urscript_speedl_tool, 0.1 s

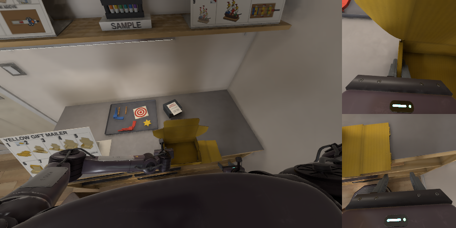R 353 807 167, -5 82 57, 100 1 8, 60. L -47 751 249, -6 82 57, 100 1 9, 9. Base. Head -9 54. Camera 1589, 0 81 58, 100 0 0

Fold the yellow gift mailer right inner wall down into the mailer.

speedl(in_tool([0.058, -0.015, 0.009, 0.00, 0.00, 0.00]), a=5) # right
rq_move(116) # right
speedl(in_tool([0.000, 0.000, 0.000, 0.00, 0.00, 0.00]), a=5) # left
rq_move(240) # left
set_base([0.000, 0.000, 0.00])
set_head([0.00, 0.00])
